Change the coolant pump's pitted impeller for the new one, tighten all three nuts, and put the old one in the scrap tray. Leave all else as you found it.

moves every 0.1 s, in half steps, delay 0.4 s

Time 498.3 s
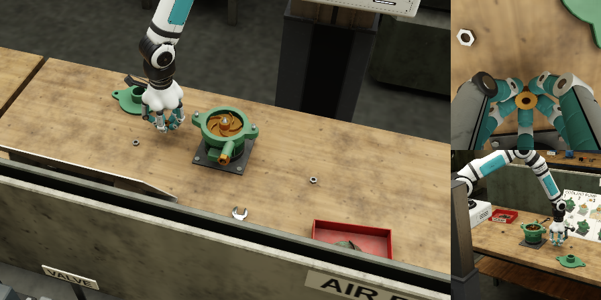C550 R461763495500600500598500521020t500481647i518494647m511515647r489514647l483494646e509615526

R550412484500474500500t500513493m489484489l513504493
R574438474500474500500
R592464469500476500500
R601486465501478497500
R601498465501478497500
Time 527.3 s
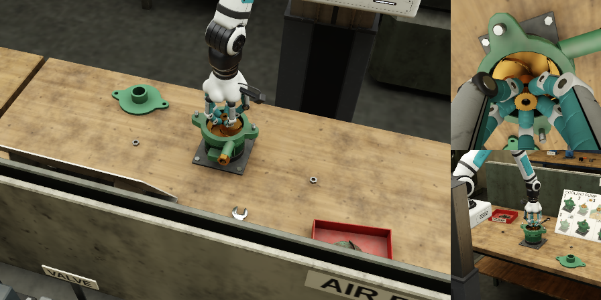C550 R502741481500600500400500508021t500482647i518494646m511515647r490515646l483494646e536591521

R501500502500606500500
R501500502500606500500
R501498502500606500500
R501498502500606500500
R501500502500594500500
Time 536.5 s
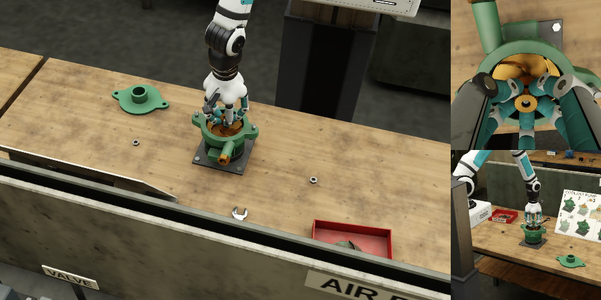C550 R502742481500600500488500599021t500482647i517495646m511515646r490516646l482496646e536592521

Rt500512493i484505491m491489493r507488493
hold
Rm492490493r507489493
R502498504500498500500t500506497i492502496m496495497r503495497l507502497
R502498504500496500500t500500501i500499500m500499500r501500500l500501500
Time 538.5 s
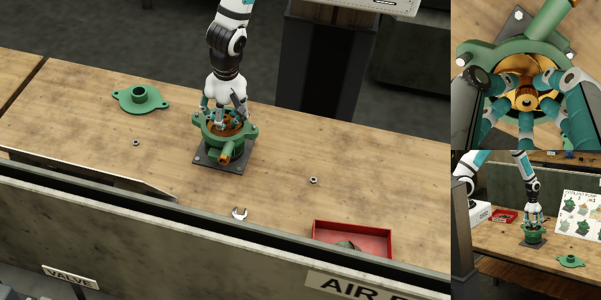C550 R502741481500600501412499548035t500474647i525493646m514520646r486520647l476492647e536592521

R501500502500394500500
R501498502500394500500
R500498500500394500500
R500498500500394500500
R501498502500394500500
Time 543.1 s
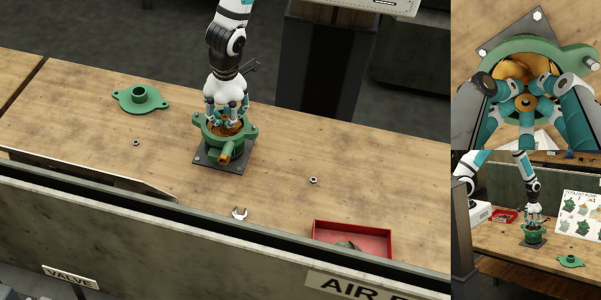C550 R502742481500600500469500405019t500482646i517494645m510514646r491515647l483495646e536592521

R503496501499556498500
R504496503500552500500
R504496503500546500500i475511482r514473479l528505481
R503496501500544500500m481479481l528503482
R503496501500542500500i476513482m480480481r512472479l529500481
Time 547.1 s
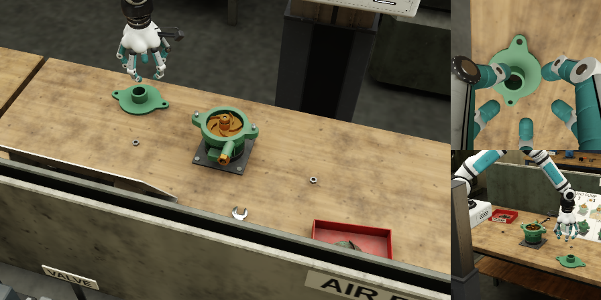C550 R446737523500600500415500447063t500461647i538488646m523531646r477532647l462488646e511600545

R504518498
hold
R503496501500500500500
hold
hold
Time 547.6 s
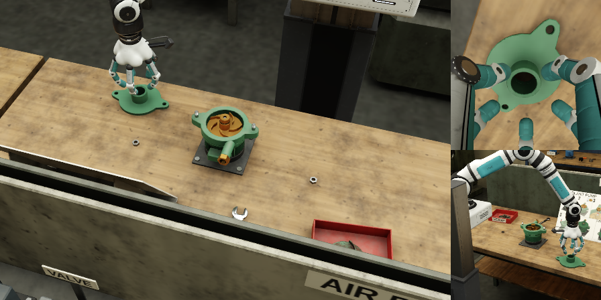C550 R440754528500600500433500426063t500461647i538488646m523531646r477532647l462488646e502613546

hold
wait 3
R502510504
R499524507
R498538505500498500500
R500546504
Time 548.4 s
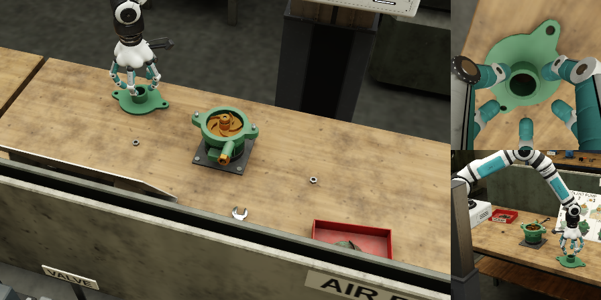C550 R440755527500600500433500426063t500461647i538488646m523531646r477532647l462488646e502613546

R501540502
R501528502
R501514502
hold
R503498501
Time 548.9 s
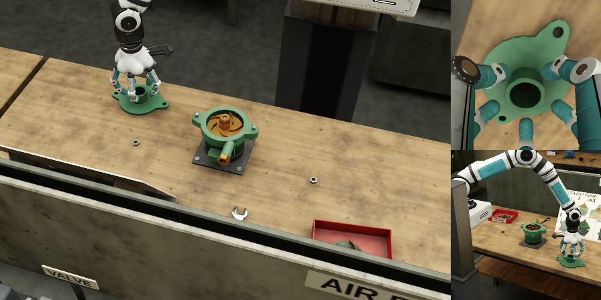C550 R439763528500600500434500425063t500461647i538488646m523531646r477532647l462488646e499619545

hold
Rt500503500i498500500m499499500r501498500l501500500
Rt500506500i495501500m497497500r503496500l504501500
Rt500506500r503496500
Rt500506500i495502500m497496500r503496500l504502500
Rt500506500i496502500m498496500r503496500l504502500
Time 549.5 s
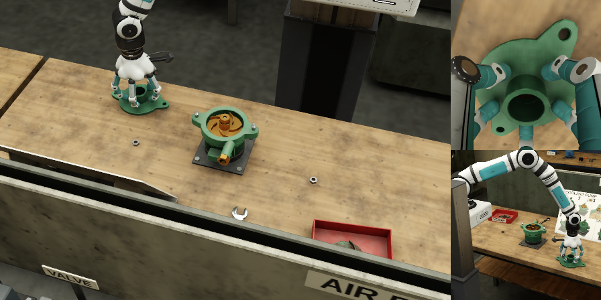C550 R439767528500600500434500425063t500461647i538488646m523531646r477532647l462488646e497622545

Rt500506500i496502500m498496500r503496500l504501500
Rt500501499i495501500m497496500r503496500l504501500
Rt500500499i495501500r503495500l504501500
Ri499500500m500501500r500499500l504501500
Ri499501499m499499500r501498499l501500500
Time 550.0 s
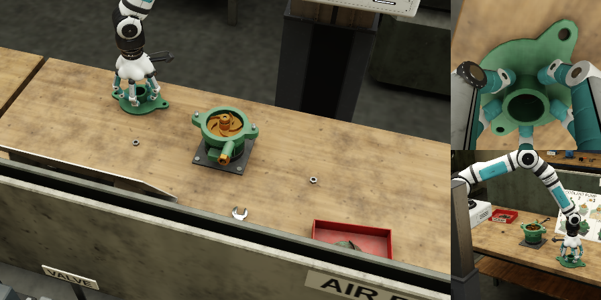C550 R439767528500600500434500425049t500469647i532490647m520527646r481527647l467490646e497622545

Rt500512495i485505493m491488494r510487493l513504494
R503496501t500521490i472509485m483477486r518476485l526509486
Rt500527485i464512477m479470477r522470476l534511478
R503492501
R503490501m480471478r522471477
R501482502
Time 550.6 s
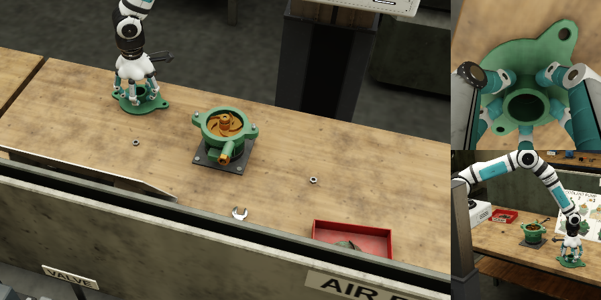C550 R439767528500600500434500425044t500470647i529491646m518524647r483524647l472491646e497622545

R501474502
R501464502
R501458502
R501450502
R501454502
R501470502
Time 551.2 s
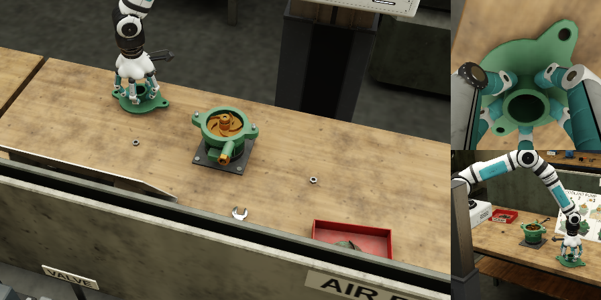C550 R439766528500600500434500425041t500471646i527491646m517523646r483523646l473491646e498621545

R503486501
hold
hold
R503474501
R501450502
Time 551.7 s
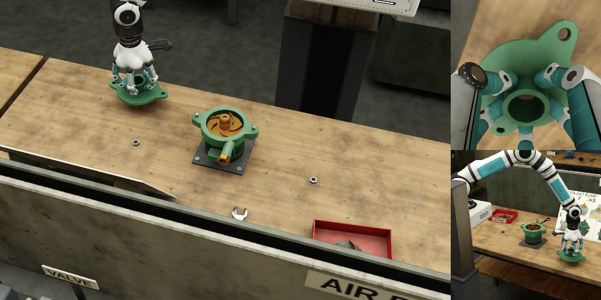C550 R439757529500600500434500425041t500472646i527491646m517523646r483523646l473491646e501614546

R503422501
R508406498
R525402483
R544412467
R567438451
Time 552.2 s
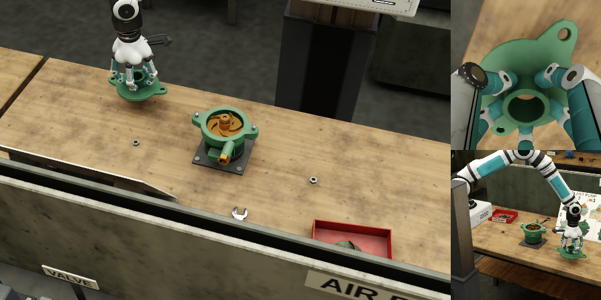C550 R439751528500600500434500425041t500472646i527491646m517523646r483523646l473492646e502612547

R580462442t500525486i465511478r523472477l533509479
R587480438
R590488439
R590494439
R587494438
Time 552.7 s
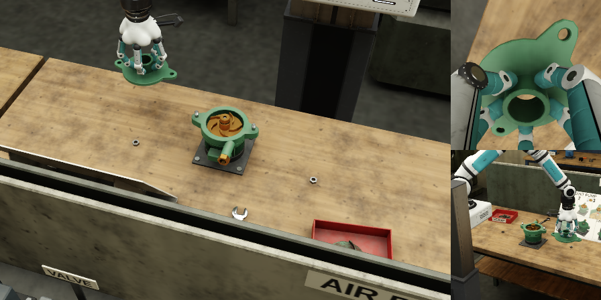C550 R450731520500600500434500425041t500472646i527491646m517523646r483523646l473491646e515596546

R585494437
R586492439
R587492438
R587490438
R582494441
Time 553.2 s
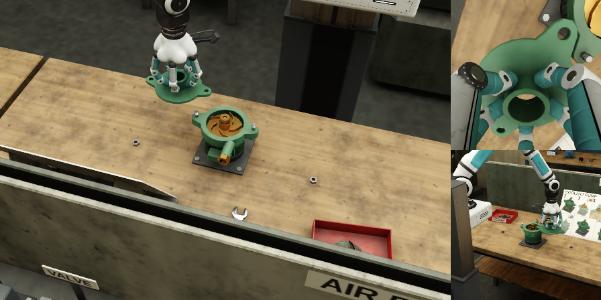C550 R473731502500600500434500425041t500471646i528491646m517523646r484523646l473491646e526589537

R572498448499502498500
R551502463
R529506481
R511502495
hold
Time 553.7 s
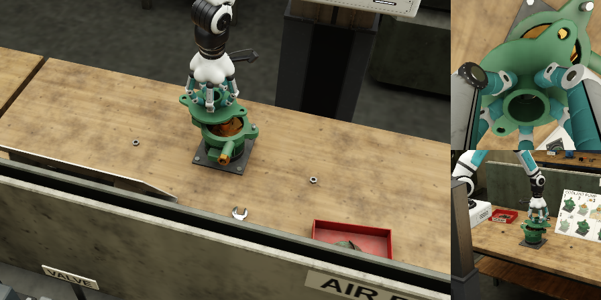C550 R496731485500600500434500425041t500471646i528491646m517523646r484523646l473491646e537586529

R501492502
hold
hold
R501500502
R501506502
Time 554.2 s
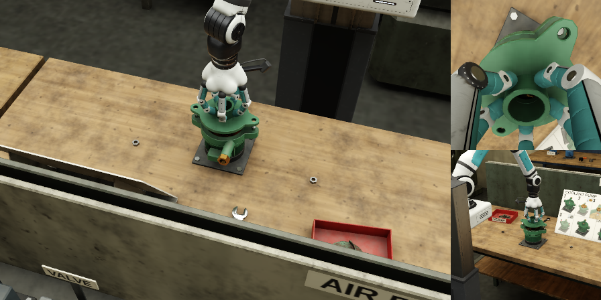C550 R501733481500600500433500426041t500471646i528491646m517523646r484523646l473492646e539587525

R501508502
R501506502
hold
Ri465512477l533508479
R501492502
hold
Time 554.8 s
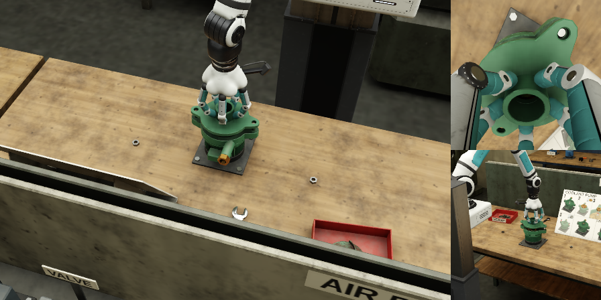C550 R501736481500600500433500426041t500471646i528491646m517523646r484523646l473491646e538588524

hold
hold
hold
R499492503
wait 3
R501498502
R501504502
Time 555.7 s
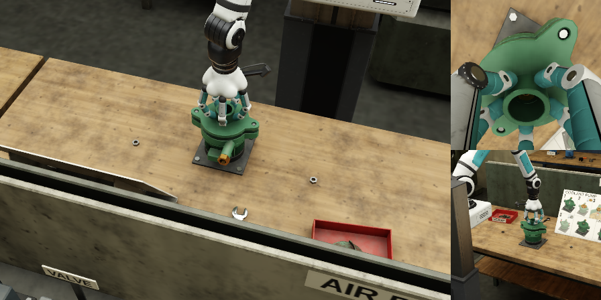C550 R501737481500600500433500426041t500471646i528491646m517523646r484523646l473491646e538589523

R501508502
R501506502
R501502502
hold
hold
R501502502t500513494i481507491m488484491r513485491l518504491
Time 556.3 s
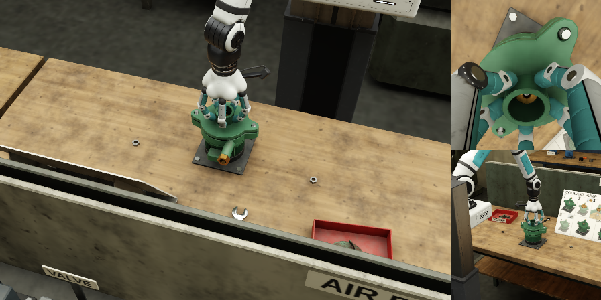C550 R501739481500600500433500426041t500471646i528491646m517523646r484523646l473491646e537590522

Rt500499500i499500500m500499500r500499500l501500500
Ri501500500m500501500r500501500l499500500
hold
Rt500500499m500500499r500501500
Ri500500499m501500500l500500499
Rt500496500i504499500m503504500r497504500l496498500
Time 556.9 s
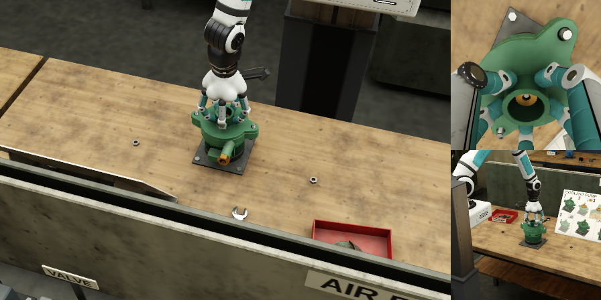C550 R501740481500600500433500426043t500470646i528490647m518523646r483523647l472491646e536591522

Rt500491500i509497500m506508500r494508499l491497500
Rt500488500i511497500m506510500r493510499l488496500
Rt500493500i508498500m504507500r495507500l492497500
Ri504499500
hold
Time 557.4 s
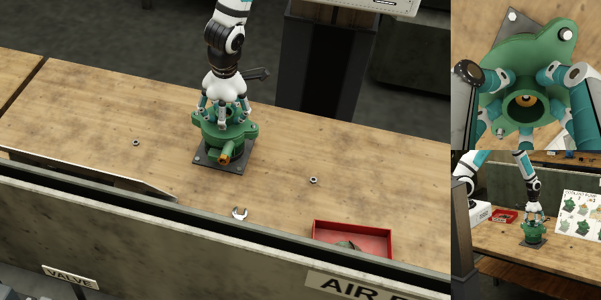C550 R501740481500600500433500426048t500468646i531490646m519526646r482526647l470490646e536591522

hold
R501494502
R501488502
R501480502
R502474504
R501468502
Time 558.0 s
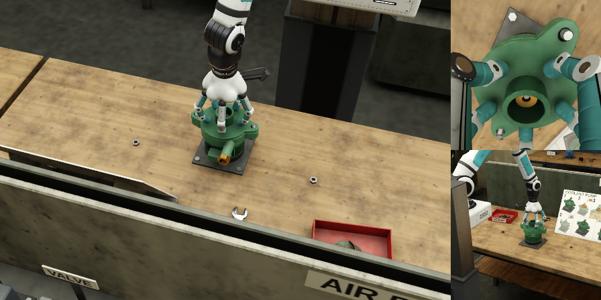C550 R501740481500600500433500426070t500457646i541487647m525535646r475535646l459486646e536591521

R499466503
R499466503
R501470502
R501478502
R500486500
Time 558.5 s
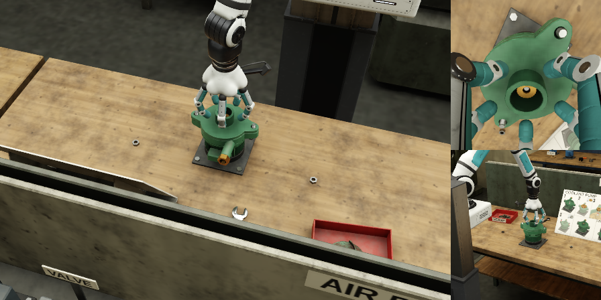C550 R501735481500600500433500426070t500457646i541487647m525535646r475535646l459486646e539588524

hold
R501498502
hold
hold
Rt500497501i504499501m502502501r498502501l496499502
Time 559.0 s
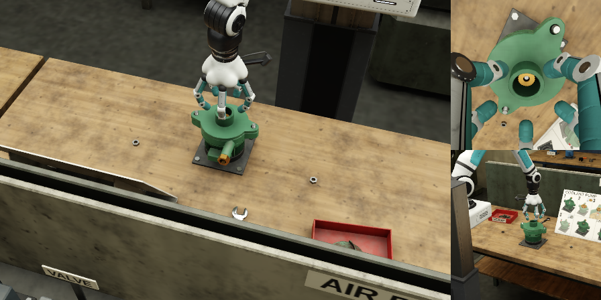C550 R501728481500600500433500426070t500457646i541487647m525535646r475535646l459486646e541584527

Rt500486504i516495503m508511503r492511503l481494503
Rt500473504i541487501m518524503r482524503l456486499
Rt500462500i562480485m523532500r477531500l445482489
Ri551483481m519526497r481527497l456486486
Rt500481496m511515496l470490483
Ri511496491l484495489
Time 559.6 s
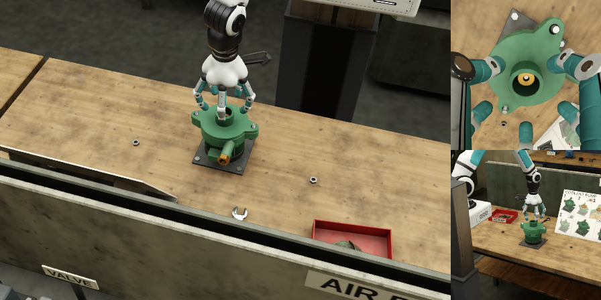C550 R501728481500600500433500426088t500448649i551483649m530542649r470542649l447483649e541584527

Ri505498495l491497493
Ri503499497
R490498503500494500500t500509500m498497500r501497500l499500499
R472498503500484500500t500513500m496494500r504494499
R457498504500474500500t500511500m494492500r505492500
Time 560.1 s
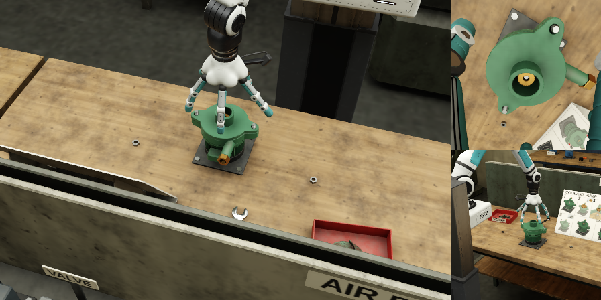C550 R501728481500600500433500426158t500411647i610464632m552572647r448573647l389464631e541584527

R447498506498468501500t500508500m494492500r506492500
R445498507498466501500t500506500m494492500r506492500
R445498507500466500500m494492500r506492500
R446498505501466502500t500504500m494491500r506492500
R446496505501468502500t500505500m493491500r506491500
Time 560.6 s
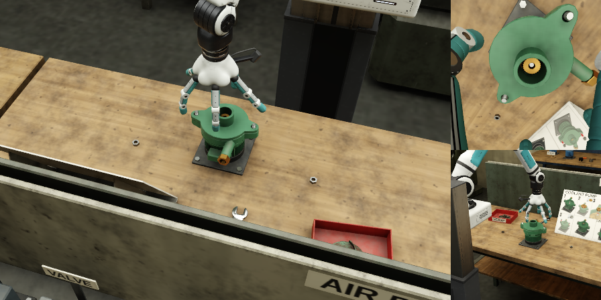C550 R495728481500600500444500417143t500423647i611464631m547565647r453565647l389464631e539586527

R447498506500468500500t500507500m493491500r506491500
R445498507498466501500t500507500m493491500r506491500
R445500507500466500500t500507500m493491500r507491500
R447500506501466502500t500507500m493490500r507491500
R447500506501466502500t500508500m493490500r507491500
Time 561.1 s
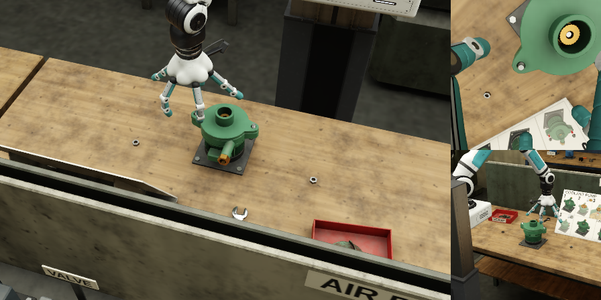C550 R480728482500600500473500404115t500432647i611464631m537552647r462552647l389464631e532589528

R446498505498466501500t500508500m493490495r507491497
R447500506498466501500t500509500m493491491r507491493
R447500506500466500500t500510499m494491488r507491489
R447504506501464502500t500510497m494492491r506491489
R447510506501460502500t500510494m494492495r506492493
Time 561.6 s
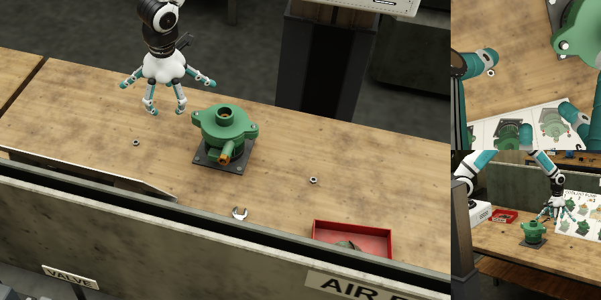C550 R465728484500600500506500400084t500444647i611464631m527537647r472539647l389464631e525595528

R451516505500458500500t500511491m494492498r506492497
R454524503498456501500t500511489m496495499r505492499
R463532503498454501500t500510492m497496499r503495499
R472540503500454500500t500509496r502497499
R479544504501458502500t500507499
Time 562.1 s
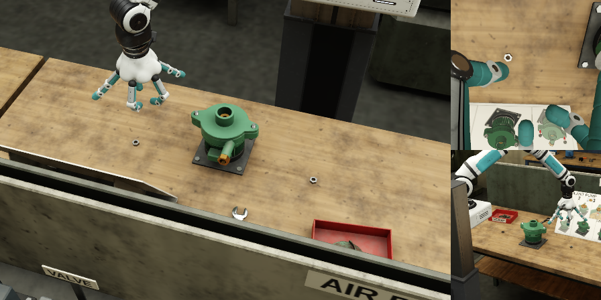C550 R450730485500600500540500409050t500460642i611464631m517523633r482524634l389464631e517602529

R487548502499460503500t500506500
R496550502498462501500t500495501m499498499r501498499
R501554502498464501500t500501497i499501501m497495497r504495497l501500500
R501554502499466503500t500503499i502500498m500499500r501499500l498499498
R504554503501466502500t500509496i500500499m498497498r502497498l499500499
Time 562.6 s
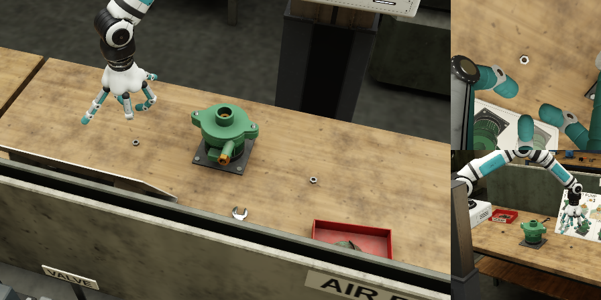C550 R441741486501600500574500433031t500475633i611464631m513518632r487518633l389464631e509614527

R503550501500468500500t500512494i499500501m496495496r504495496l501500501
R503546501500472500500t500500502i502499498m502503502r498503502l496499496
R504532503498480501500m503504503l496499496
R504512503498490501500t500494504
Ri504499496l496499496
